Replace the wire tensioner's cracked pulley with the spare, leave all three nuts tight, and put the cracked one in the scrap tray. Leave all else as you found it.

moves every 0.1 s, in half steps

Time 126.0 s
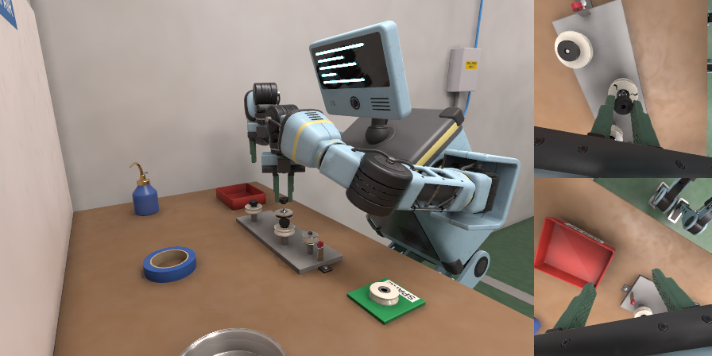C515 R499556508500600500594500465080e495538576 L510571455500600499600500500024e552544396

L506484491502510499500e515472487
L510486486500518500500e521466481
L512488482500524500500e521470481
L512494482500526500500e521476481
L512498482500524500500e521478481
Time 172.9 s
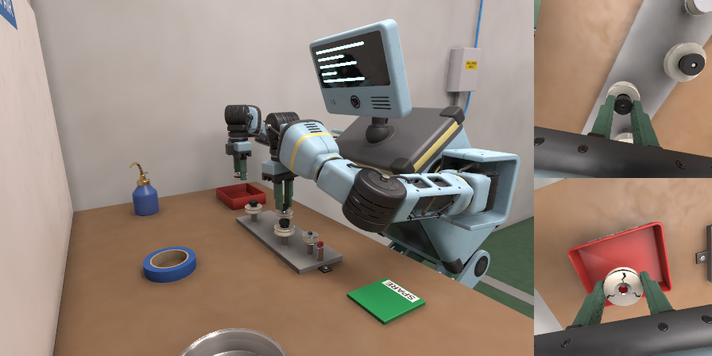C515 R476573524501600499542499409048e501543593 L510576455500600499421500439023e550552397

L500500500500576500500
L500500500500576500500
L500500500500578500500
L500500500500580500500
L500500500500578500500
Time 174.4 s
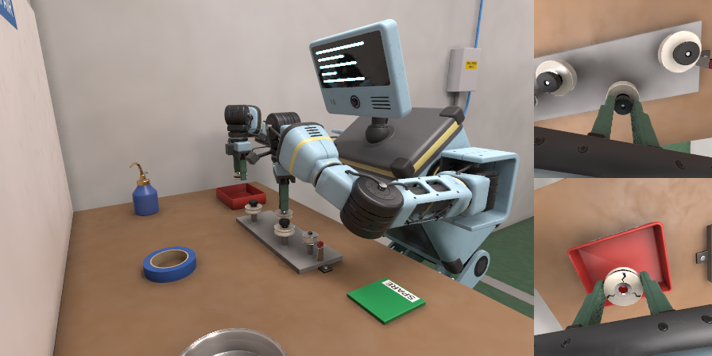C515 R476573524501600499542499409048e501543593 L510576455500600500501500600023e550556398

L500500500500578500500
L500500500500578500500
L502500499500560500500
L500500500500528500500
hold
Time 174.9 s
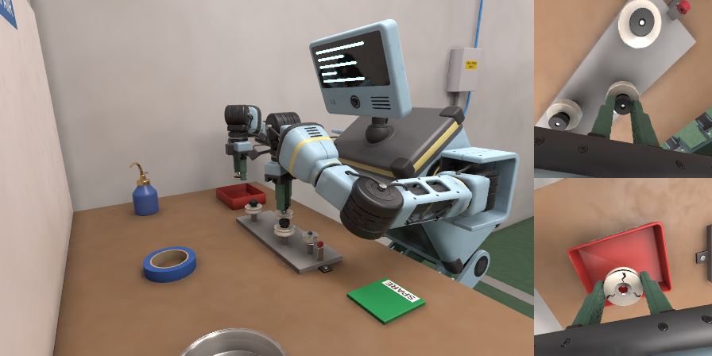C515 R476573524501600499542499409048e501543593 L511576455500600500554500584023e550556398

hold
L500500500500500500514
hold
hold
hold
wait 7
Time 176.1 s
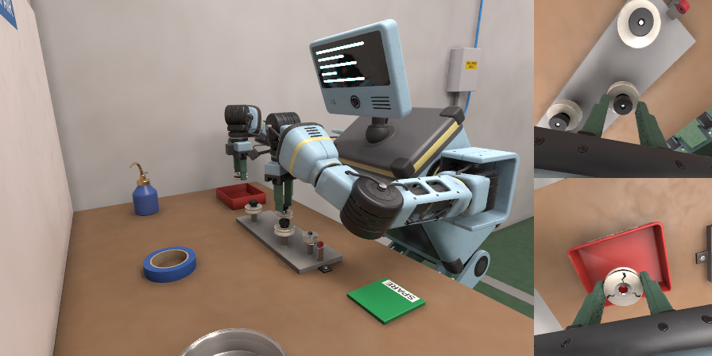C515 R476573524501600499542499409048e501543593 L510576455500600500555500583037e550556398

L500500500500486500500
L500500500500462500500
L500500500500446500500
L500500500500440500500
L500500500500438500500
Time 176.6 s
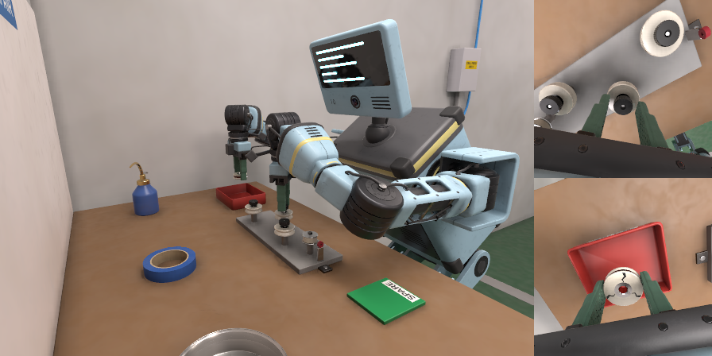C515 R476573524501600499542499409048e501543593 L510576455500600500521500598037e550556398

L500500500500440500500
L500500500500440500500
L500500500500438500500
L500500500500440500500
L500500500500440500500
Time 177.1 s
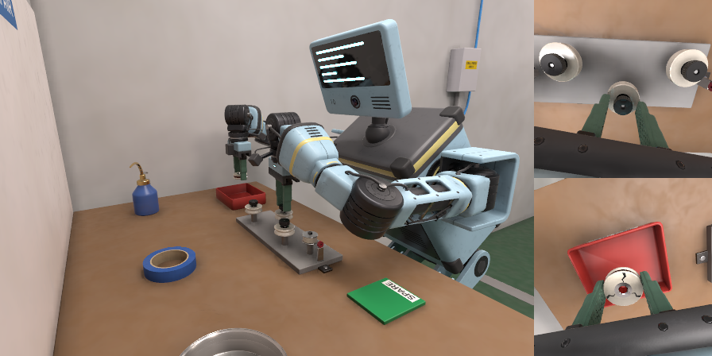C515 R476573524501600499542499409048e501543593 L510576455500600500464500593037e550556398

L500500500500440500500
L500500500500440500500
L500500500500440500500
L500500500498440501500
L500500500498440501500
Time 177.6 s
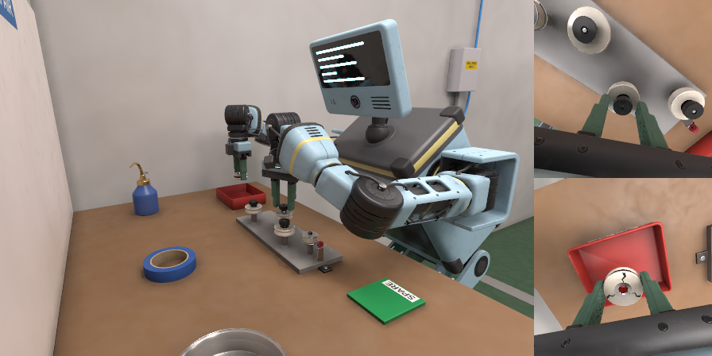C515 R476573524501600499542499409048e501543593 L510576455499600500419500558037e550555398

L501500502500440500500
L500500500500440500500
L500500500500440500500
L500498500500438500500
L500498500500438500500
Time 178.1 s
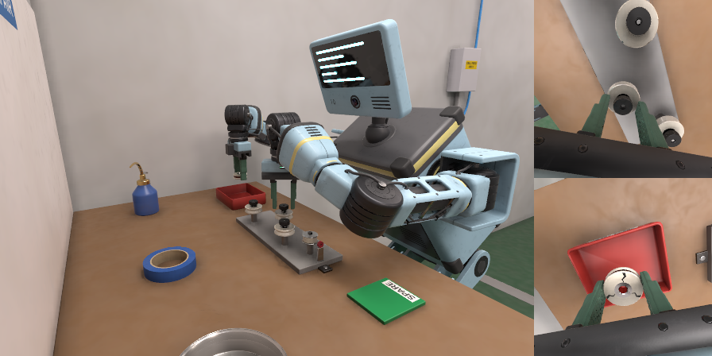C515 R476573524501600499542499409048e501543593 L510576455499600499400499504037e550555398

L500500500500440500500
L500502500500440500500
L500500500501440502500
L502500499501440502500
L502500499500440500500
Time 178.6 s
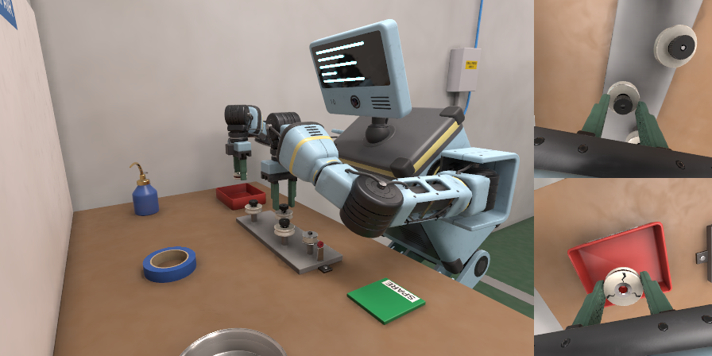C515 R476573524501600499542499409048e501543593 L510576455499600499414499449037e550555398

L500500500500440500500
L500500500500440500500
L500500500500452500500
L500500500500478500500
hold
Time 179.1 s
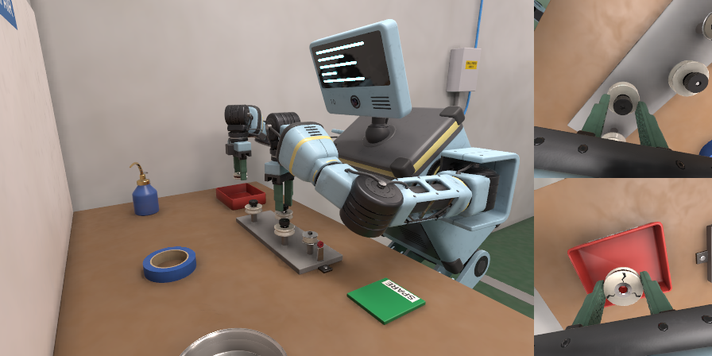C515 R476573524501600499542499409048e501543593 L510576455500600499445499417037e550555398

hold
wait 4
L500500500500500500496
hold
L500500500500500500496
L500500500500500500496
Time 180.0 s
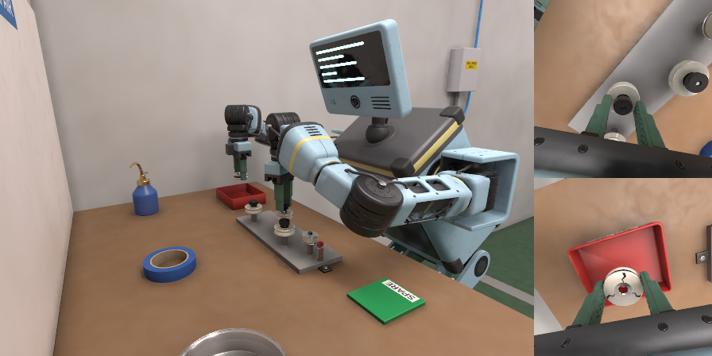C515 R476573524501600499542499409048e501543593 L510576455500600499445499417032e550555398

hold
L500500500500500500496
hold
L500500500500500500496
hold
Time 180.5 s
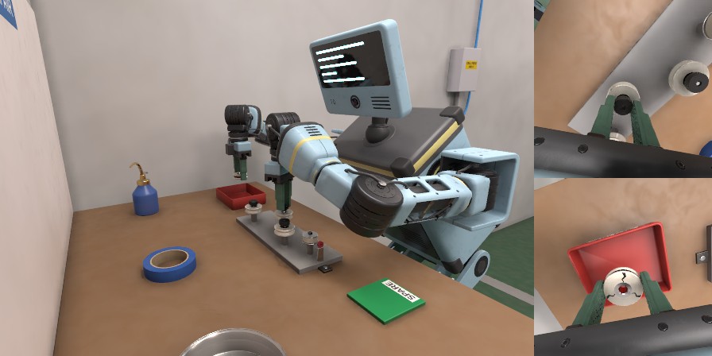C515 R476573524501600499542499409048e501543593 L510576455500600499445499417024e550555398

L500500500500500500496
hold
L500500500500500500496
L500500500500500500505
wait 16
L500500500500518500500
L500500500500550500500
L500500500500570500500
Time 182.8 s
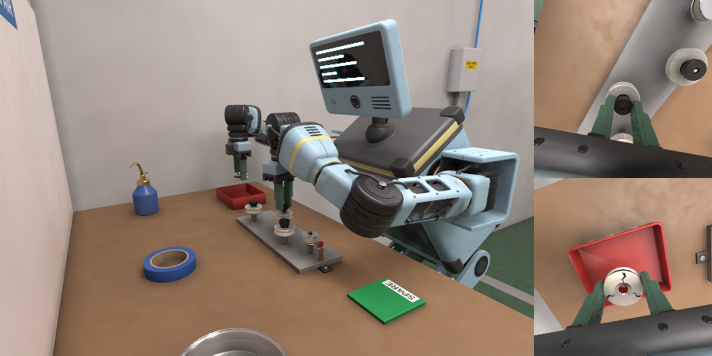C515 R476573524501600499542499409048e501543593 L510576455500600499431499428023e550555398

L500500500500576500500
L500500500500578500500
L500500500500578500500
L500500500500578500500
L500500500499578498500
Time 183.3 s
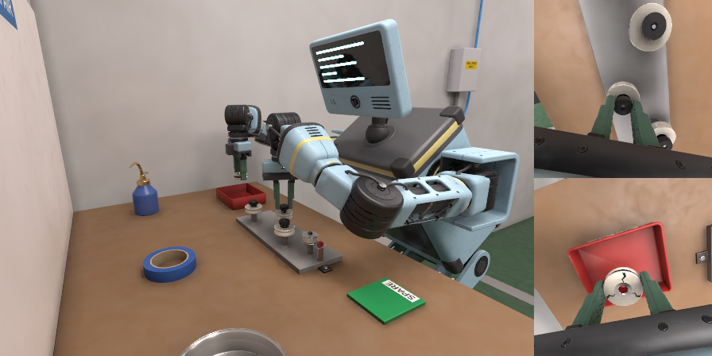C515 R476573524501600499542499409048e501543593 L510576455499600500400499501023e550555398

L500500500499578498500
L500500500500578500500
L500500500500578500500
L500500500500578500500
L500500500500578500500
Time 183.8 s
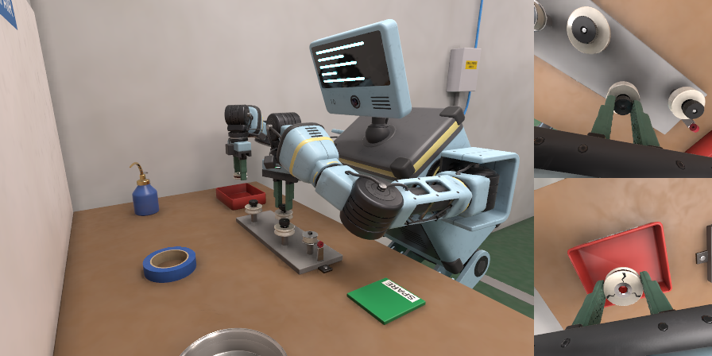C515 R476573524501600499542499409048e501543593 L510576455499600500427499569023e550556398

L500500500500576500500
L500500500500578500500
L500500500499578498500
L500500500499578498500
L500500500500578500500
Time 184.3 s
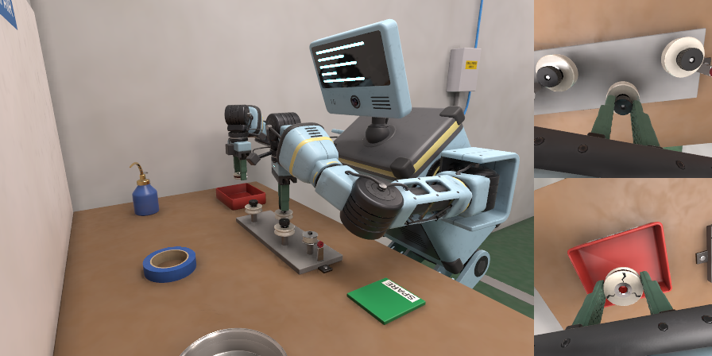C515 R476572524501600499542499409048e501543593 L510576455500600500485500599023e550556398

L500500500500578500500
L500500500500578500500
L500500500500578500500
L500500500500560500500
L500500500500528500500
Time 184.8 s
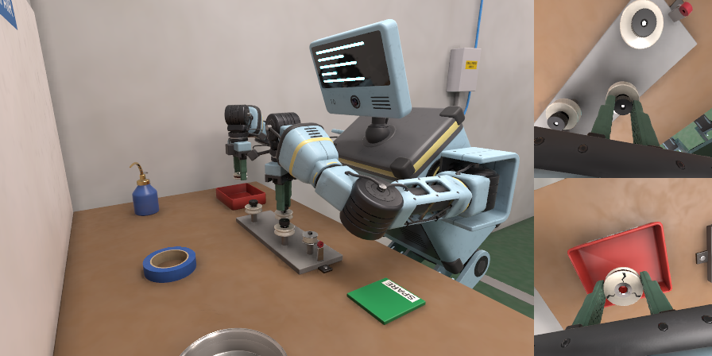C515 R476573524501600499542499409048e501543593 L510576455500600500554500584023e550556398

hold
hold
L500500500500500500515
L500500500500500500514
hold
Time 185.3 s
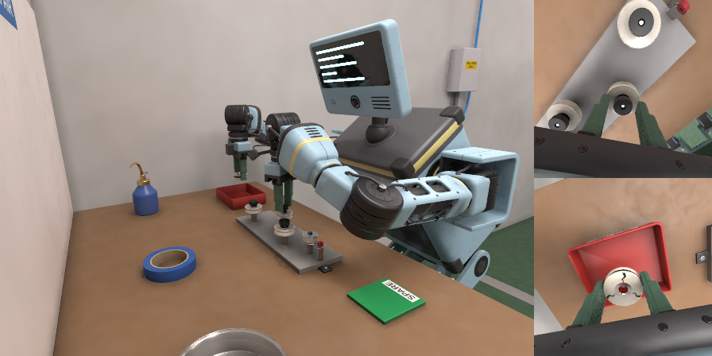C515 R476573524501600499542499409048e501543593 L510576455500600500555500584037e550556398

hold
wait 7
L500500500500486500500
L500500500500462500500
L500500500500446500500
L500500500500440500500
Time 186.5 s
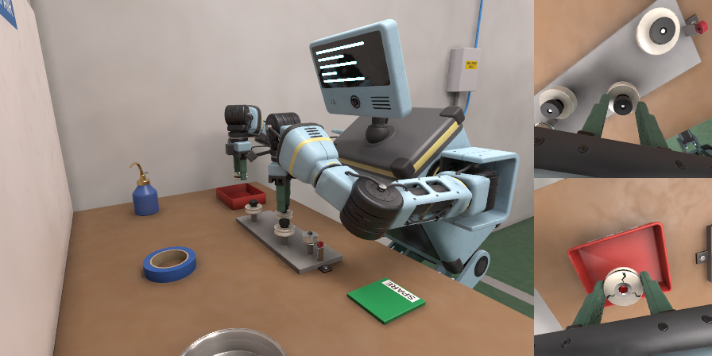C515 R476573524501600499542499409048e501543593 L510576455500600500527500596037e550556398

L500500500500438500500
L500500500500440500500
L500500500500440500500
L500500500500440500500
L500500500500440500500
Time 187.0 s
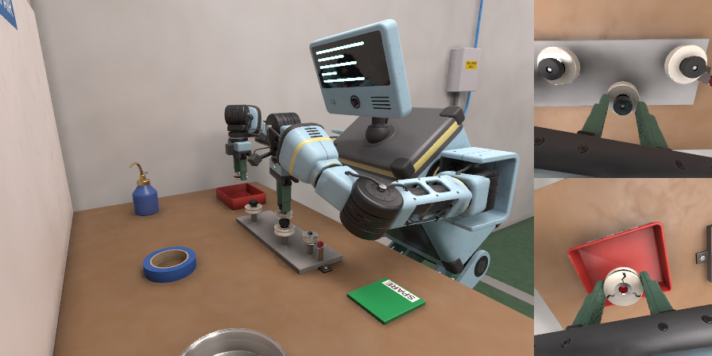C515 R476573524501600499542499409048e501543593 L510576455500600500469500595037e550556398

L500500500500440500500
L500500500500440500500
L500500500498440501500
L500500500498440501500
L500500500500438500500
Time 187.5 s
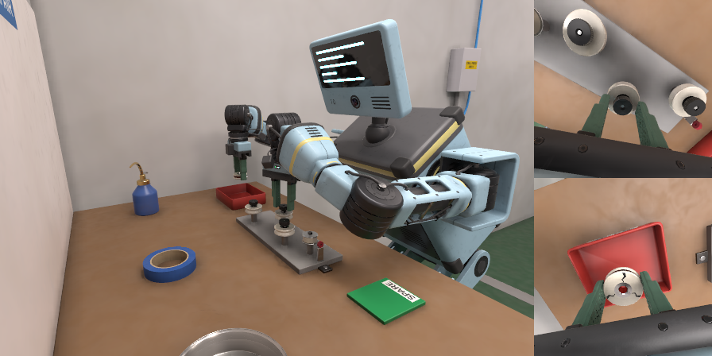C515 R476573524501600499542499409048e501543593 L510576455499600499422500563037e550556398

L500500500500438500500
L502500499500440500500
L502498499500440500500
L500498500500440500500
L500500500500440500500
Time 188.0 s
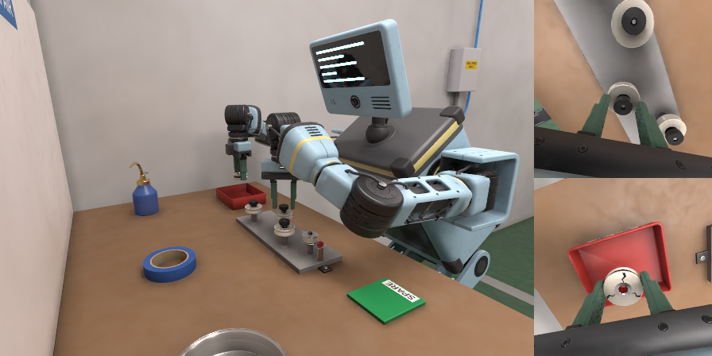C515 R476572524501600499542499409048e501543593 L510576455499600499400500509037e550555398

L500500500500440500500
L500500500501440502500
L500500500501440502500
L500500500500440500500
L500500500500440500500
